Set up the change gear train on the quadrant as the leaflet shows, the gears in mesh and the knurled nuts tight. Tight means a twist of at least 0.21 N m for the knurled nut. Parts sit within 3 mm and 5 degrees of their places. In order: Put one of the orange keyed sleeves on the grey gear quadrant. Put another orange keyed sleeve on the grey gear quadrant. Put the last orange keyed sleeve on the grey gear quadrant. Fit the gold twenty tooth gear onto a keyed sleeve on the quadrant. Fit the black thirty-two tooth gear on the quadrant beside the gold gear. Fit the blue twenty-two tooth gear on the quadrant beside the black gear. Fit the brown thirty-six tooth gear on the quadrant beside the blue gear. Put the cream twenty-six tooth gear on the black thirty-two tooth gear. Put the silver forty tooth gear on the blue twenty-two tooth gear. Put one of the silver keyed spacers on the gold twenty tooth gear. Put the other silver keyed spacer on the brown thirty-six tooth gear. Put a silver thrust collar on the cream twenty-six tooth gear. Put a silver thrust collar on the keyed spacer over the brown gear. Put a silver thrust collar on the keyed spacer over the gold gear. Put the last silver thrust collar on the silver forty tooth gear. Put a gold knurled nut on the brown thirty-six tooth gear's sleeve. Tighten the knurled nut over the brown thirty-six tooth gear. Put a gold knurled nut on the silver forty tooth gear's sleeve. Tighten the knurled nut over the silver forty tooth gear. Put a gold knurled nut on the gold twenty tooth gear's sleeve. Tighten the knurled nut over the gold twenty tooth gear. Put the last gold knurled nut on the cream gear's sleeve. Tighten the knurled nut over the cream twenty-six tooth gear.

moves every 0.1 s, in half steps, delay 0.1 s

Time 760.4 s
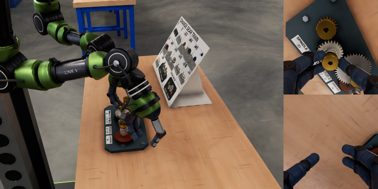C532 R501630408500600500421500561038t500472645i512527646m488527646e403586432 L479649479500600501587500450019t500519645i512483646m488484646e400587547

Lt500490497i500508498m500507498
Lt500497499i500503499m500502499
Lt500501500i500499500m500499500
Lt500502500i500498500m500498500
Lt500503500i500496500m500496500
Lt500503500i500496500m500496500
Lt500503500
Li500497500m500497500
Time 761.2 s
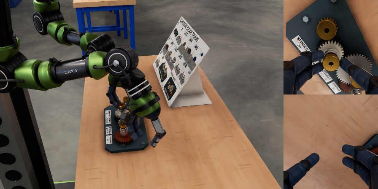C532 R501630408500600500421500561038t500472645i512527646m488527646e403586432 L479649479500600501587500450026t500524645i512480646m488481646e400587547

L497498499500496500500t500501500m500497500
L497498499500464500500i500498500
L497500499500428500500
L498500501500400500500
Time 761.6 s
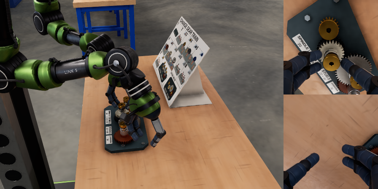C532 R501630408500600500421500561038t500472645i512527646m488527646e403586432 L478649479499600501591501458031t500525646i512477647m488477646e401587547

L500498500499386498500
L502498499501380497500m500499500
L502496499501378497500
L502496499501378497500
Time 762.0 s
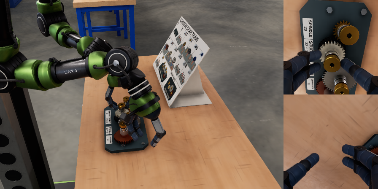C532 R501630408500600500421500561038t500472645i512527646m488527646e403586432 L478649480499600500599501517032t500525646i512476647m488476646e405587544

L500498500501384497500
L497498499502416499500
L497498499502450499500
L498498501
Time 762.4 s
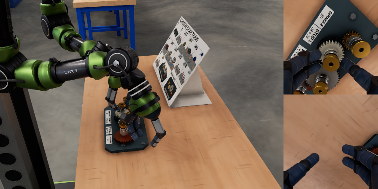C532 R501630408500600500421500561038t500472645i512527646m488527646e403586432 L479649479500600500574500567032t500525646i512476647m488476646e411588536

hold
hold
hold
Lt500496500i500504500m500503500
Lt500495500i500505500m500504500
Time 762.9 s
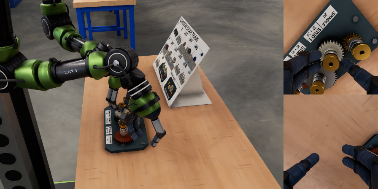C532 R501630408500600500421500561038t500472645i512527646m488527646e403586432 L479649480500600500570500572032t500525646i512476647m488476646e413588534

Lt500495500i500505500
Lt500498500i500505500m500504500
Lt500501500i500505500m500504500
Lt500501500i500505500m500504501
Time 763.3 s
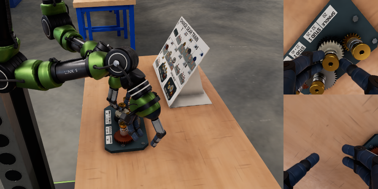C532 R501630408500600500421500561038t500472645i512527646m488527646e403586432 L479649480500600500570500572023t500522646i512482647m488480646e413588534

L497500499500506500500i500501500m500504501
L497500499500530500500m500505500
L498498501500558500500m500506500
L496498502500580500500t500495499i500504499m500503499
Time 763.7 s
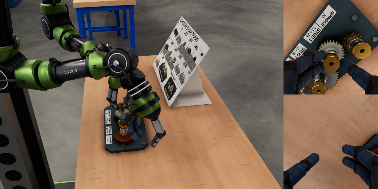C532 R501630408500600500421500561038t500472645i512527646m488527646e403586432 L478649479500600500575500566022t500523646i512483647m488484647e412588535

L497498504500592500500t500490497i500507498m500505498
L497498504500596500500t500485495i500511496m500507496
L497498504499596498500i500511496m500508496
L499498503499596498500i500512496m500509496
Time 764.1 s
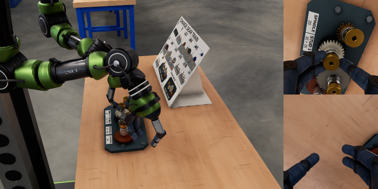C532 R501630408500600500421500561038t500472645i512527646m488527646e403586432 L479649479499600501597501523019t500521645i512484647m488486647e408588541

L499498503499598498500
L499498503497598499500m500509497
L499498503497592499500
L501498502496568497500
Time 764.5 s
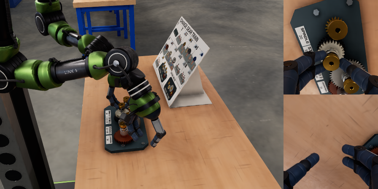C532 R501630408500600500421500561038t500472645i512527646m488527646e403586432 L479649479499600501596501471018t500521645i512485647m488486646e403587546

hold
hold
L501498502499506498500
hold
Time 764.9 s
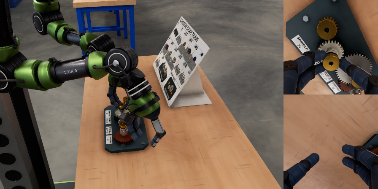C532 R501630408500600500421500561038t500472645i512527646m488527646e403586432 L479649479500600500587500450018t500521645i512485647m488486647e400587547

hold
Lt500490497i500509497m500507498
Lt500497499i500503499m500502499
Lt500501500i500499500m500499500
Lt500502500i500498500m500498500
Lt500503500i500497500m500497500
Lt500504500i500496500m500496500
L498498501t500504500i500493499m500492499
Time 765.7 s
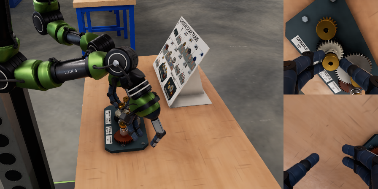C532 R501630408500600500421500561038t500472645i512527646m488527646e403586432 L479649479500600500586500449024t500523645i512482647m488483647e400587547

Lt500501500i500495499m500492499
Li500497500m500495500
Lm500499500
L498500501500494500500
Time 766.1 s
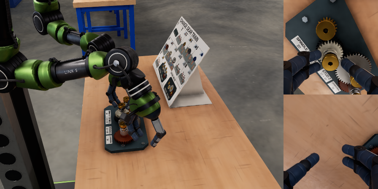C532 R501630408500600500421500561038t500472645i512527646m488527646e403586432 L479649479500600500586500450033t500526645i512476646m488475646e400587547

L498500501501464502500m500501500
L498500501501428502500
L497500499500400500500
L499500498501386497500
